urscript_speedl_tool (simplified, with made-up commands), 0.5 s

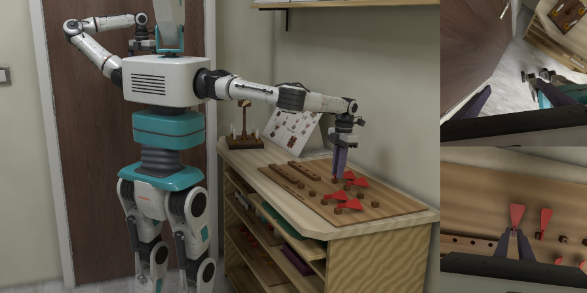R 439 596 1608, -7 100 -2, 34 1 -94, 20. L -360 291 2129, 0 100 0, 83 0 -56, 128. Base. Camera 1492, 0 29 96, 100 1 0

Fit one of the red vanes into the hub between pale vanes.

right: speedl(in_tool([0.000, 0.000, 0.000, 0.00, 0.00, 0.00]), a=5)
right: rq_move(254)
left: speedl(in_tool([0.000, 0.000, 0.000, 0.00, 0.00, 0.00]), a=5)
left: rq_move(0)
set_base([0.000, 0.000, 0.000])
